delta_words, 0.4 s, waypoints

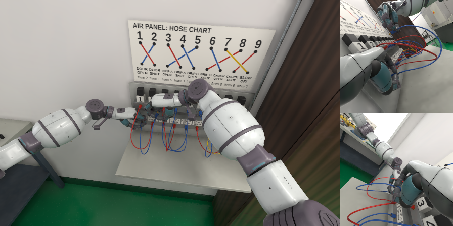R -44 466 542, -28 94 22, -92 -32 22, 0, tips 25 44 133, 27 71 136, 9 56 78. L -127 605 627, 60 80 9, -80 60 -3, 0, tips 24 -45 133, 27 -72 136, 8 -55 78. Base. Camera 708, 3 63 78, 100 -4 0

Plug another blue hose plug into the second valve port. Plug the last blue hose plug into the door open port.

R right 0t501508496i502491495m500500500 L left 1 up 2t500496498i501504498m500500500 B500500500
